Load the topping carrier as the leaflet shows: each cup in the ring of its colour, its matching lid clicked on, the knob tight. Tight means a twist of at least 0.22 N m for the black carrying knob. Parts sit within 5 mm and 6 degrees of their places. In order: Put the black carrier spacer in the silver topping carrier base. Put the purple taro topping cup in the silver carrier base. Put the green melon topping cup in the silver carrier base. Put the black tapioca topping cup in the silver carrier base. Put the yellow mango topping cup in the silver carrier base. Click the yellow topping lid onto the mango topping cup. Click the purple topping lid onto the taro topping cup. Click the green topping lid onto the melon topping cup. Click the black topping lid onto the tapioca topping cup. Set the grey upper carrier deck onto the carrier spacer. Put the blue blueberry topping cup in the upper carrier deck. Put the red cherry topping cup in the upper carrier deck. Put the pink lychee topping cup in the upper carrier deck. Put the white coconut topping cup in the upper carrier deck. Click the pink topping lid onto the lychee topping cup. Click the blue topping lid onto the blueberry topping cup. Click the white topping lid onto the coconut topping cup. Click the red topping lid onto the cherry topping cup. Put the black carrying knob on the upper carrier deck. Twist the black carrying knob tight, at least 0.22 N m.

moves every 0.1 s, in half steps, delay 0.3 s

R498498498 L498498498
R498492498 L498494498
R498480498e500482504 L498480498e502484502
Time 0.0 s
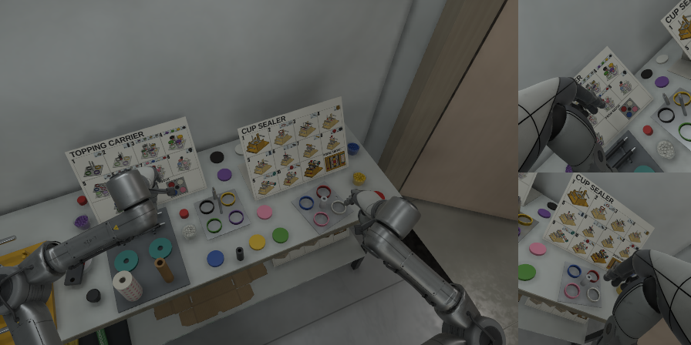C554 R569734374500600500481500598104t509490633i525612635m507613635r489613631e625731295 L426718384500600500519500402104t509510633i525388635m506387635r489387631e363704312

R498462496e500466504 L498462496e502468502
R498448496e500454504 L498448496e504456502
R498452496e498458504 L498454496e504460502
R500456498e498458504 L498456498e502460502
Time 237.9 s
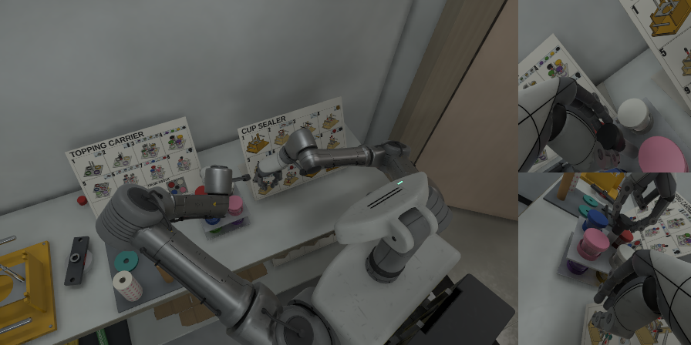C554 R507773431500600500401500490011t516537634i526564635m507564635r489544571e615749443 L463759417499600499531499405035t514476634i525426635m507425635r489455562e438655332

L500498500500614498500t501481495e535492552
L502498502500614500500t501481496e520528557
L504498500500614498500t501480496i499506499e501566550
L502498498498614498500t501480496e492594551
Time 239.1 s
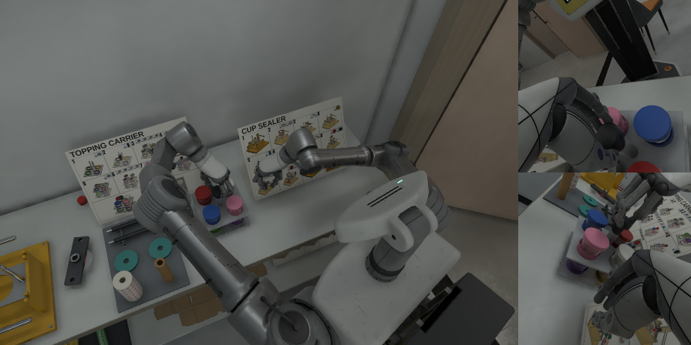C554 R507773431500600500401500490011t516537634i526564635m507564635r489544571e616748443 L462760417500600501416499554035t514475634i526425635m506425635r489453560e445678353

L502498496500480502500t500501500
L502498496500444502500i500499500m500499500
L502496496500414500500i500499500m500499500e451492454
L500498498502396498500t500501500i500497500m500497500
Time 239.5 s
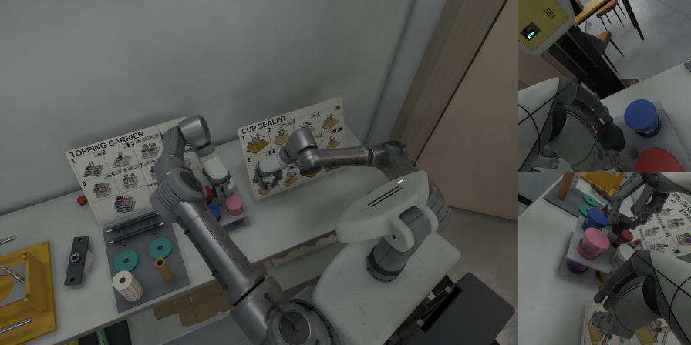C554 R507773431500600500401500490011t516537634i526564635m507564635r489544571e615749443 L463760417501600500437500578037t514477634i526424636m506424635r489453560e453680360

L500498498502388498500t499504500i500494500m500494500r500501502
L500498498502386498500t499506499i500494500m500494500r500503506e441468415
L500496498502384498500t499504500r501503507
L500496498502384498500t500501500r501502507
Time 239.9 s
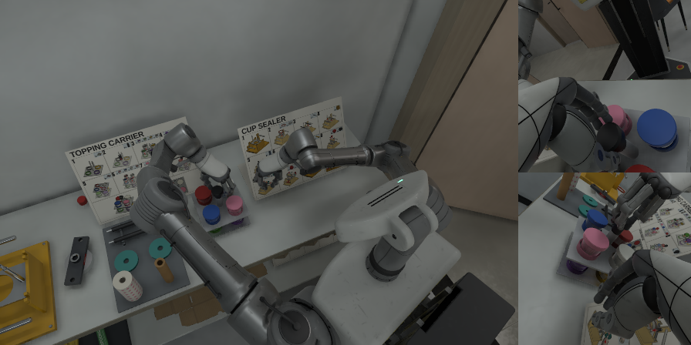C554 R507773431500600499401500490011t516537634i526564635m507564635r489544571e616748443 L463760418499600500403499525041t514479634i526422635m506422635r489453560e443677351

L500494498504386498500r500501505
L500496498504386498500r500500504
L502496498502386500500
L502496498502386500500
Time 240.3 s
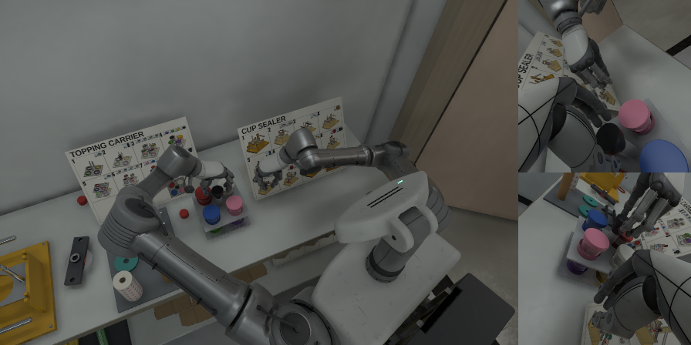C554 R507773431500600499401500490011t516537634i526564635m507564635r489544571e616749443 L463760417499600499416499446051t513483634i526417636m507417635r489456568e433668334

L504496500502386500500
L500496500502386502500e582430557
L496496500502386504500e574458560
L494500495500386504500e550492556
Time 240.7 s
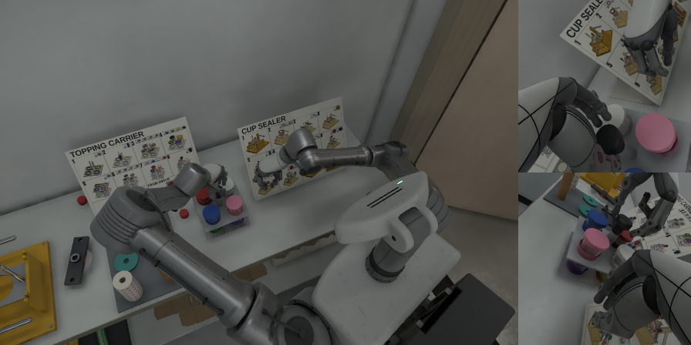C554 R507773431500600500401500490011t516537634i526564635m507564635r489544571e616749443 L463759417501600499483499401050t513483634i526417636m507417635r489456571e438653330

L497500494500386504500e528524553
L499502494498384504500e508552551
L499502492496384504500e523550561
L501502492496386502500t500499500i500501500m500501500e549534570
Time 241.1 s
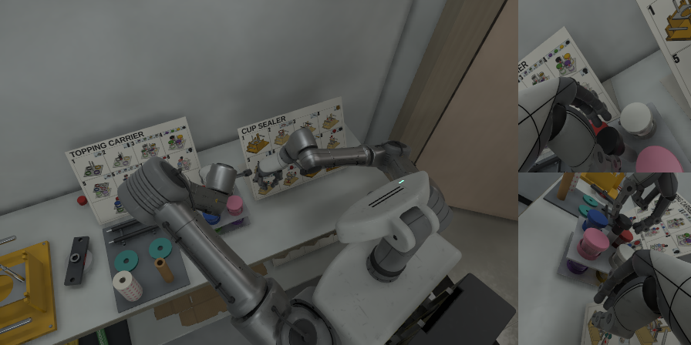C554 R507773431500600500401500490011t516537634i526564635m507564635r489544571e615748443 L463759418502600501561499421050t513483634i526416636m507417635r489456571e451644340

L505498494498398504500t501495500i500505500m500505500e557522567
L507498495498414504500
L504500496498444502500t501495500i500505500m500505500
L500502496t501496500i500505500m500505500
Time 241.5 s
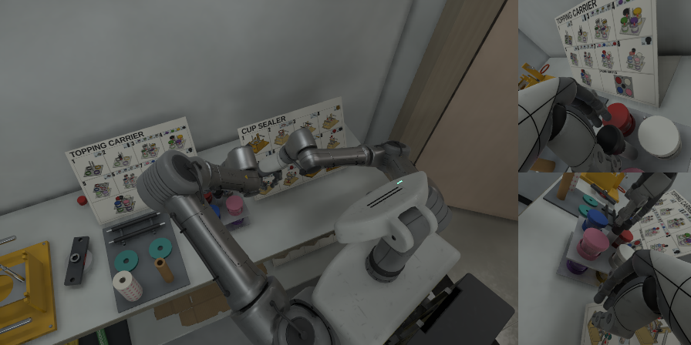C554 R507773431500600500401500490011t516537634i526564635m507564635r489544571e615749443 L463759417502600500600498491049t513482634i526417636m507417635r489456571e455651350

Lt501496500i500505500m500505500
Lt500499500i500506500m501500500
Lt500497499i499502499m500501499
Lt501490498i499504499m500504498r500500498
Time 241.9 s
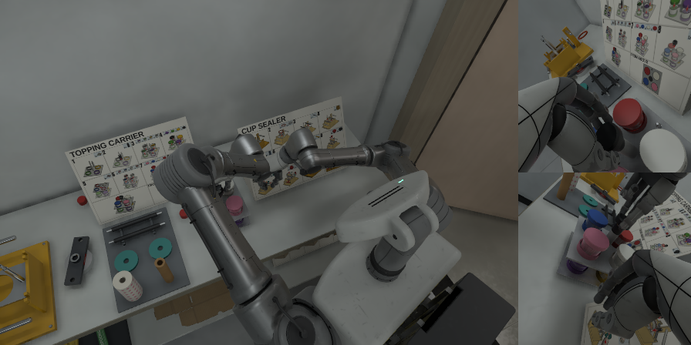C554 R507773431500600500401500490011t516537634i526564635m507564635r489544571e615748443 L463760417501600500597499524038t514477634i526423636m506423636r489456571e461655357

L500500498500502500500t501487497i499506498m500507498r500500497
L500498498500526500500t501488498r500500497
L498498498500556500500t501488498i499507499r500500497e479486476
L498498498500586500500t501488498m500507498r500500497
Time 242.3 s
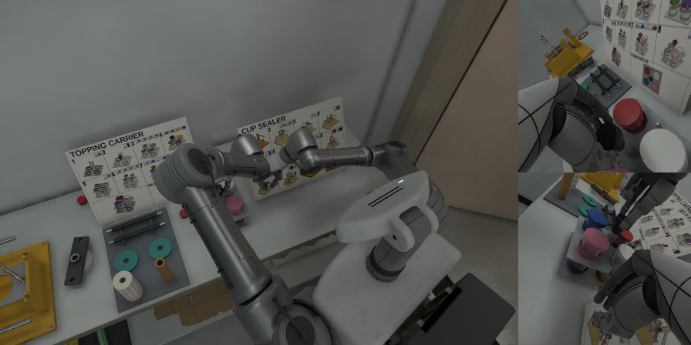C554 R507773431500600499401500490011t516537634i526564635m507564635r489544571e615748443 L463760417500600499597500523036t514476634i526424635m507423635r489456570e461655358

L500498498502602500500t501486497i499507499r500500497
L500498498502612498500t501483496i499507498m500507498r500500497e429498428
L500498498500614498500t501482496i499508498m500508498r500499497
L500498498500614498500t501482496r500499497e413532412
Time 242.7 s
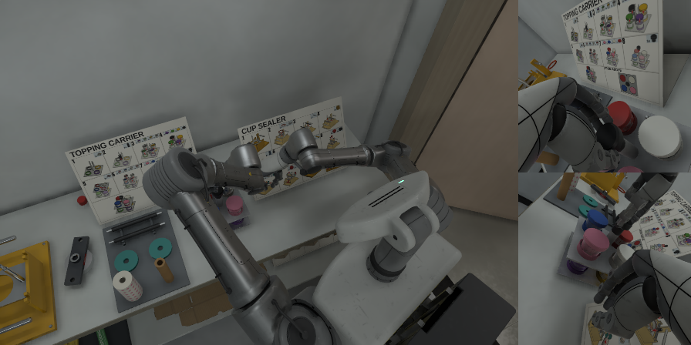C554 R507773431500600499401500490011t516537634i526564635m507564635r489544571e615748443 L463760417500600499598500478036t514476634i526425636m507424635r489456566e457652353

L500498498502614498500t501482496r500499497
L500498498502614498500t501482496r500499498
L500500498502614498500t501482496
L500500498502614496500t501483496r500498499
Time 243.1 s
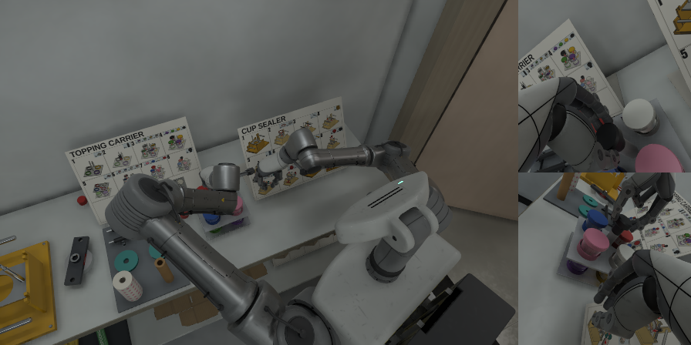C554 R507773431500600500401500490011t516537634i526564635m507564635r489544571e615749443 L463760417499600498550499414035t514476634i526425635m507425635r489455562e442653337

L500498500500614496500t501483496
L500498500500614498500t501482496e536490554
L502498500500614498500t501482496e518530554
L502498498500614498500t501481496i499506499m500505498e499568550
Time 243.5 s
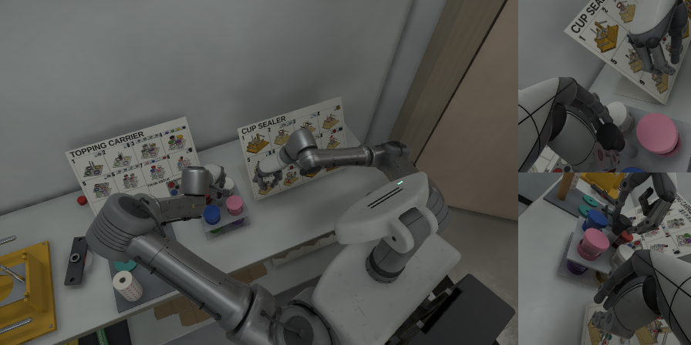C554 R507773431500600500401500490011t516537634i526564635m507564635r489544571e616749443 L463760417499600500470500405035t514476634i526425635m507425635r489454561e435655327

L502498498498612498500t501481496e490596551
L502500498498612500500t501481496e496612558
L502500500498612502500t501481496e518602570
L502500500498612500500t501482496
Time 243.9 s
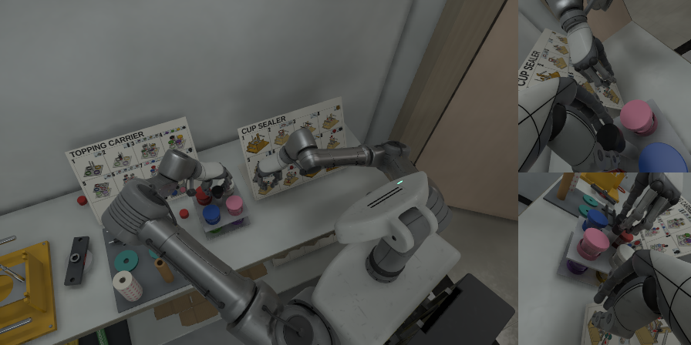C554 R507773431500600500401500490011t516537634i526564635m507564635r489544571e615749443 L463760417499600502409500458035t514477634i526426635m507426635r489453560e439658336

L502500500498612500500t501482496i499507498m499507498
L504500500498602500500t501482496
L504500498498588502500t501485497i499506498m500506498
L504498498498556502500t500494499i500503499m500502499
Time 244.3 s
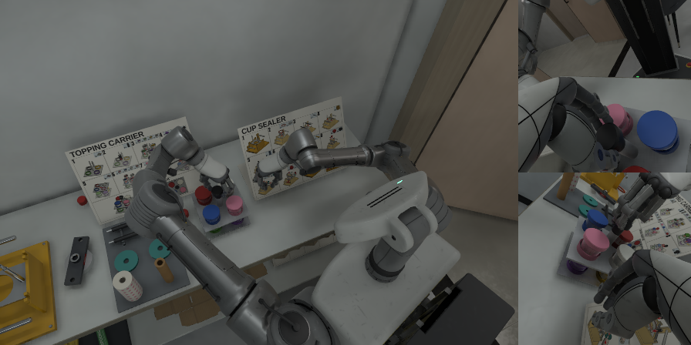C554 R507773431500600500401500490011t516537634i526564635m507564635r489544571e616749443 L462760417500600502407500537035t514476634i526426636m507425635r489453560e442676349

Lt500501500i500500501m501500500
L504498498500478502500i500499500m500499500
L502498498500442500500m500499500e472500477
L500498498500414500500t500501500i500499500m500498500
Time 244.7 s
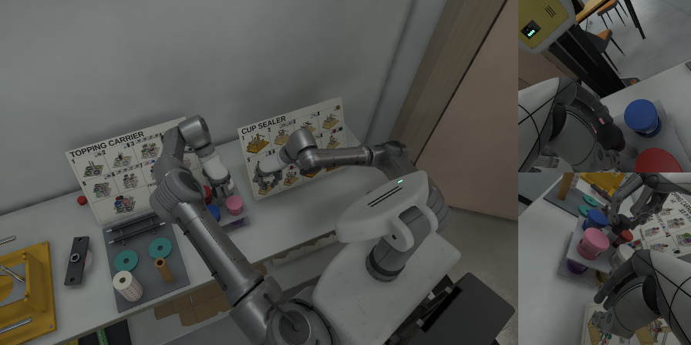C554 R507773431500600500401500490011t516537634i526564635m507564635r489544571e615749443 L463760417501600500438500579036t514477634i526425635m506425635r489453560e452680360

L500498498502396500500t500502500i500498500m500497500
L500498498502386498500t499505500i499493500m500494500r500501502
L500496498502384498500t499505500i499493500m500494500r500503506e439468413
L500494498502386498500t500503500r500503507
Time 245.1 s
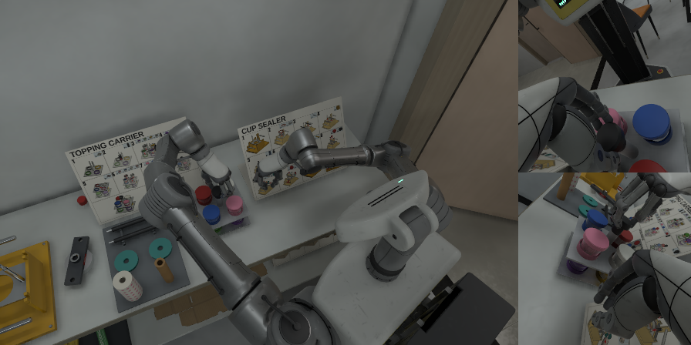C554 R507773431500600499401500490011t516537634i526564635m507564635r489544571e616748443 L463760418499600500410499544040t514479634i526423636m507423635r489453560e447679355

L500494498504386498500i500498500r500502507
L500496500504386498500t500499500r500501505
L500498500504386498500r500500504
L502498500502384498500r500500502
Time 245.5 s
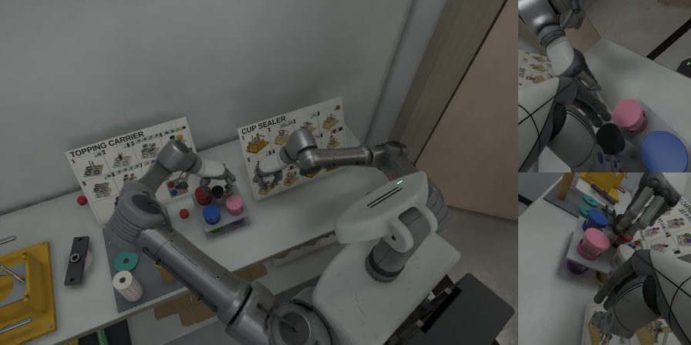C554 R507773431500600499401500490011t516537634i526564635m507564635r489544571e616749443 L463760417499600499407498464051t513483634i525416636m507417635r489456566e435671338

L502496498502384500500r500500501
L502496498502386502500
L500496502502386502500e582432559
L496496502502386502500e568462558
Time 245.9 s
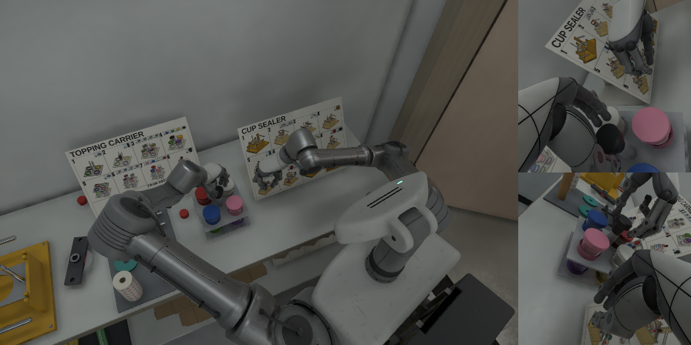C554 R507773431500600500401500490011t516537634i526564635m507564635r489544571e616749443 L463760417500600499464499407050t513482634i525416636m507416635r489456571e434658328

L494500495500386504500e546494553
L495500493499386506500e525526551
L499500492498384504500e508552551
L501500492498384504500e523550561
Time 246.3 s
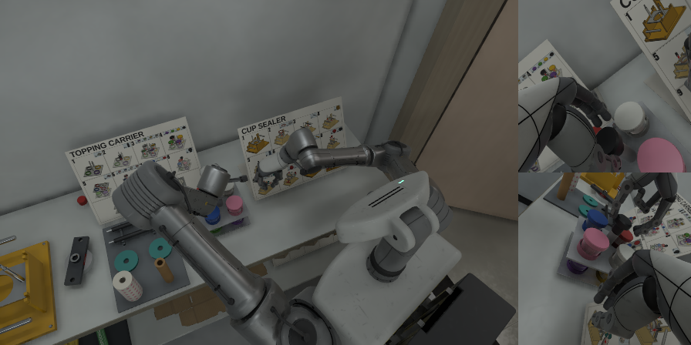C554 R507773431500600499401500490011t516537634i526564635m507564635r489544571e615748443 L463759418502600500544499410050t513482634i525416636m507416635r489456571e449644338

L501500492496386504500t500499500i500501500m500501500e548534572
L504500496496398504500t501495500i500505500m500504500e557524567
L504498496498412502500m500505500
L502500496498444502500t501495500i500505500m500505500
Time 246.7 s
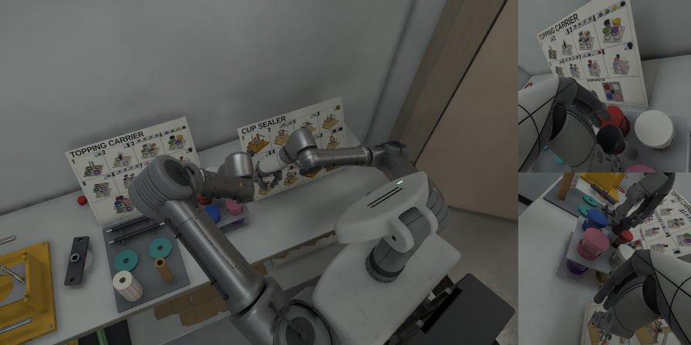C554 R507773431500600500401500490011t516537634i526564635m507564635r489544571e615749443 L462760417501600501596499472050t513482634i525416636m507416635r489456571e452651347

L500502496t501496500i500505500m500505500
L500502496t501496500i500506500m500505500
Lt500501500i500506500m500499500
Lt500497499i500501499m500501499
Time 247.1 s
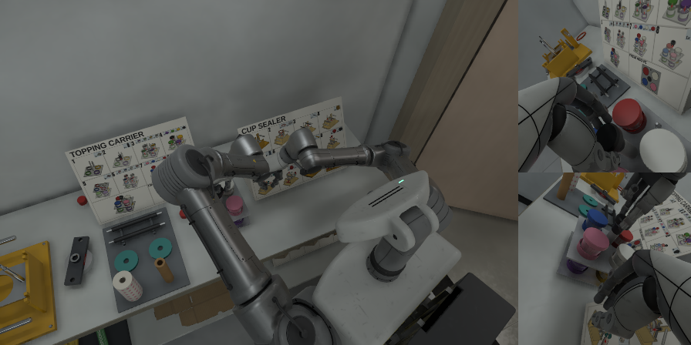C554 R507773431500600500401500490011t516537634i526564635m507564635r489544571e615749443 L463760417501600500597499523040t514478634i525422636m507422635r489456571e460655357

Lt501490498i499504499m500504499r500500498
Lt501486497i499505498m500506498r500500497
L500498498502524500500t501488498m500505499r500500497
L498498498502558500500t501487498i499507499m500506499r500500497e479486476
L498498498500586500500t501487498r500500497
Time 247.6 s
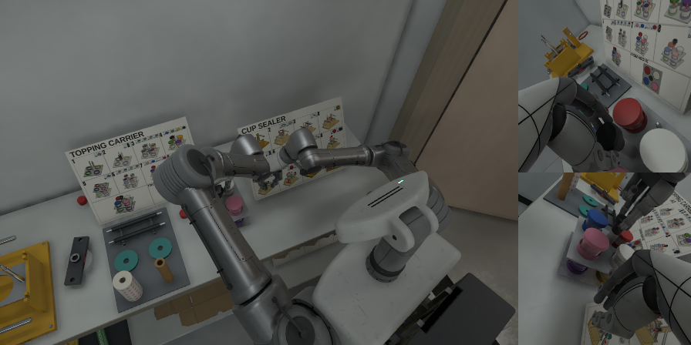C554 R507773431500600499401500490011t516537634i526564635m507564635r489544571e615749443 L463760417500600499597500523037t514476634i525424635m507423635r489456570e461656358

L500498498500604500500t501485497i499507499m500507498r500500497
L500498498500612498500t501482496i500508498r500500497e429496428
L500498498502614498500t501482496r500499497
L500498498502614498500t501482496r500499497
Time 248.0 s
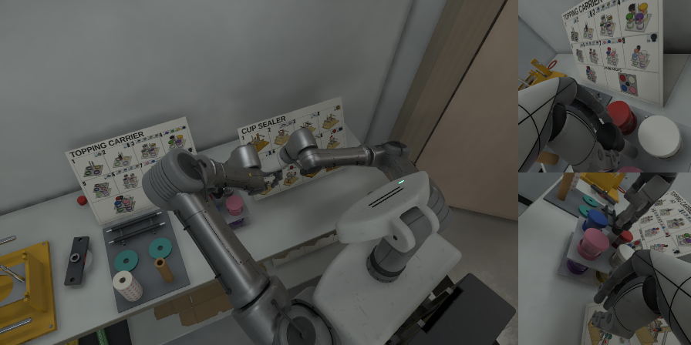C554 R507773431500600499401500490011t516537634i526564635m507564635r489544571e615749443 L463760417499600499598500478036t514476634i525425636m507424635r489456566e457653353

L500498498502614498500t501482496e419538413
L500498498500614498500t501482496r500499498
L500498498500614498500t501482496
L502498500502614496500t501482496r500499499
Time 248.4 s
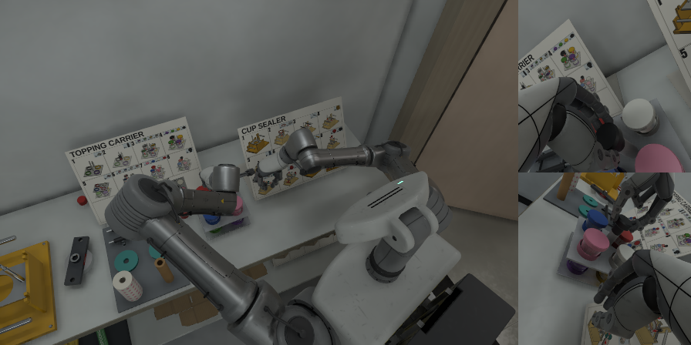C554 R507773431500600500401500490011t516537634i526564635m507564635r489544571e615749443 L463760417499600499550500413035t514476634i526426635m507425635r489455562e442654337

L502498500502614496500t501482496i498507498r500499499
L502498500502614498500t501482496e535492552
L502496502500614498500t501482496e520528557
L502498500498614498500t501482496i499506499e500568552
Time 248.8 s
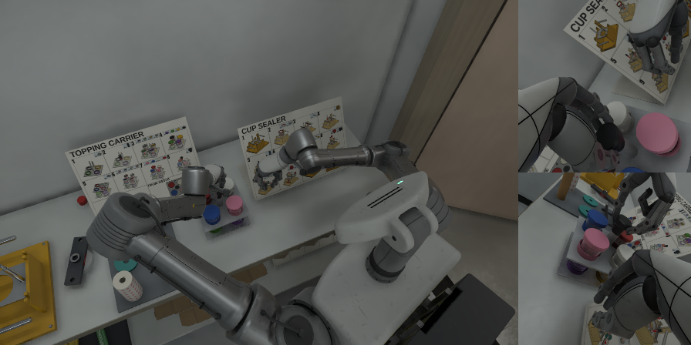C554 R507773431500600500401500490011t516537634i526564635m507564635r489544571e616749443 L463760417499600500471499404035t514476634i526426635m507425635r489454561e435655327

L502498500498614498500t501481496e492596551
L502498500498614500500t501481496e500608556
L502498500498612500500t501481496e520600571
L502500500498612500500t501481496
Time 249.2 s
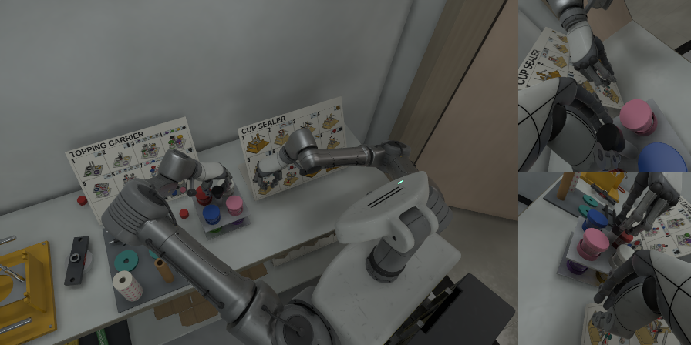C554 R507773431500600500401500490011t516537634i526564635m507564635r489544571e615748443 L463760417499600501410500457035t514477634i525426635m507426635r489454560e439659337

L502500500498614500500t501482496i499507498
L504498498498604502500t501482496i499508498
L504498498498588502500t501485497i499507499
L504498498498556502500t500494499i500503500m500502500
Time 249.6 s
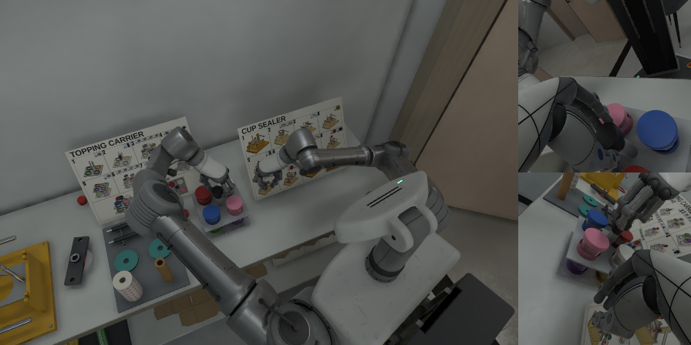C554 R507773431500600500401500490011t516537634i526564635m507564635r489544571e616748443 L462760417500600501407500537035t514476634i526425635m507425635r489454560e442676349

L504496498t500501500i500499500m500499500
L502496498500478500500
L502498498502442500500i500499500m500499500
L500498496502414500500t500500499i500499500m500499500e449490452
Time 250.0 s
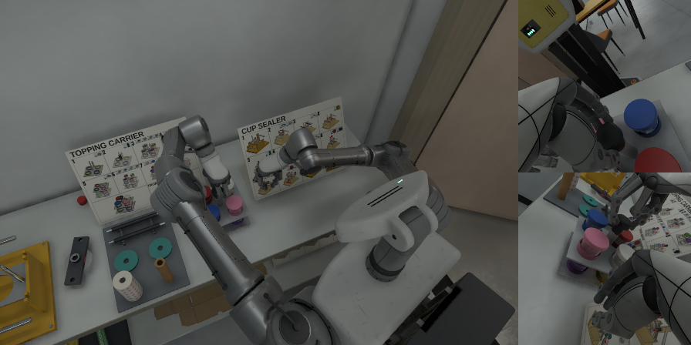C554 R507773431500600500401500490011t516537634i526564635m507564635r489544571e615748443 L463760417500600500438500579036t514477634i526425636m507424635r489454560e453680360

L500498496500396500500t500502500i500498500m500497500
L500496498500388498500t499505500i499494500m500494500r500501502
L500496498502386498500t499506500i500494500m500494500r500501506
L500496498504386498500t499503500r500502508e451458416
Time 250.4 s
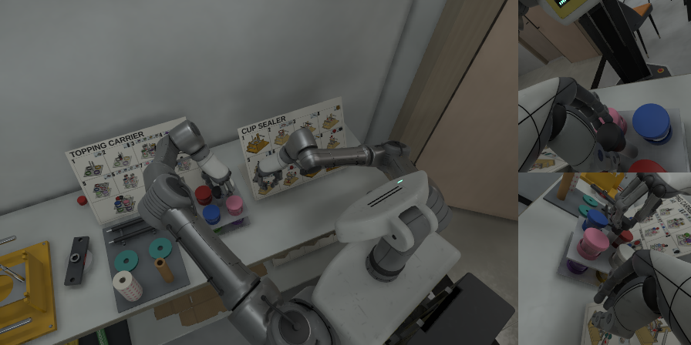C554 R507773431500600499401500490011t516537634i526564635m507564635r489544571e616749443 L463760417499600500410499544039t514478634i526423636m507423635r489454560e447679355

L500496498504384498500i500498500r500502507
L500494498504384498500t500499500r500501505
L500496498504384498500
L502496500502386498500r500500502
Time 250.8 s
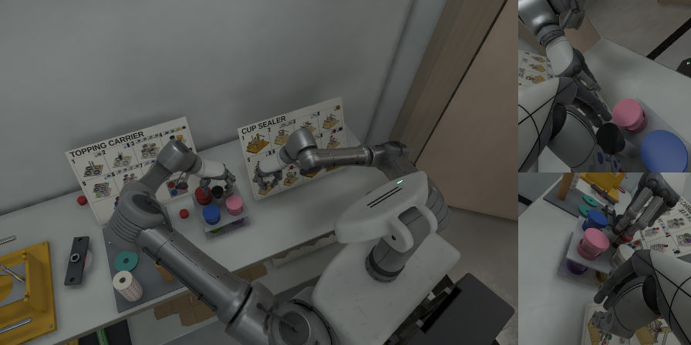C554 R507773431500600499401500490011t516537634i526564635m507564635r489544571e616749443 L463760417499600499407498464051t513483634i526417636m507417635r489456567e435671338

L502496500502386500500
L502496500502386502500
L500494500502386502500e580430557
L496494500502386502500e570460558
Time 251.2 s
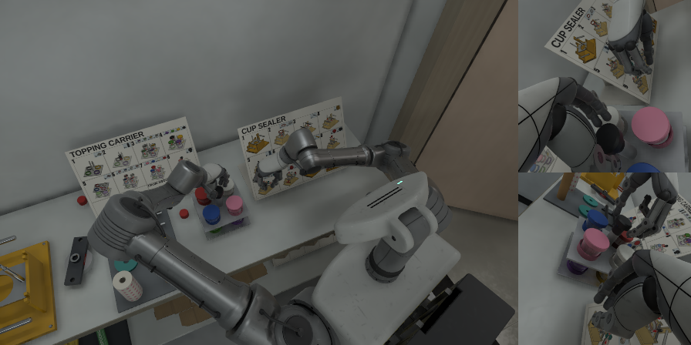C554 R507773431500600500401500490011t516537634i526564635m507564635r489544571e616749443 L463760417500600499464499407050t513483634i525416636m507417635r489456571e434658328

L494498495500384504500e548494554
L497502494500386504500e524528553
L499502494498386504500e508554553
L499500494498386504500e523550563
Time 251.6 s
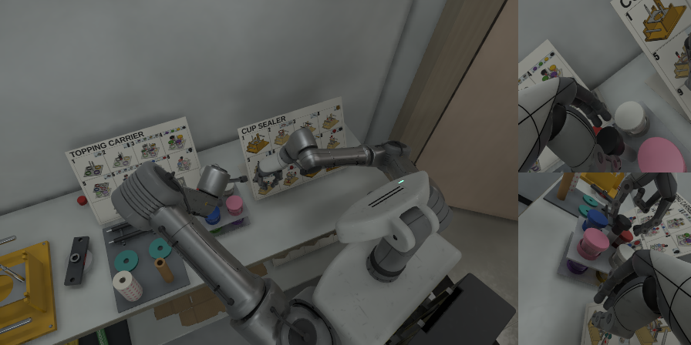C554 R507773431500600499401500490011t516537634i526564635m507564635r489544571e615748443 L463759418502600500544500410050t513482634i525416636m507417635r489457571e448644337

L501500494496386502500t500499500i500501500
L504498496498398504500t501495500i500505500m500504500
L506500497498412504500
L504500496498444502500t501495500i500505500m500504500
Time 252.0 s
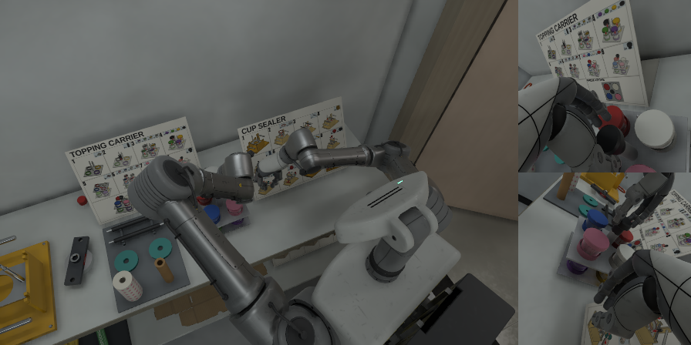C554 R507773431500600500401500490011t516537634i526564635m507564635r489544571e615749443 L462760417501600501596499471050t513482634i525416636m507417635r489457571e452652347

L502502496498476500500t501496500i500505500m500504500
Lt501496500i500505500m500504500
Lt500500501i500505500m500504500
Lt500498500i500502500m501500500
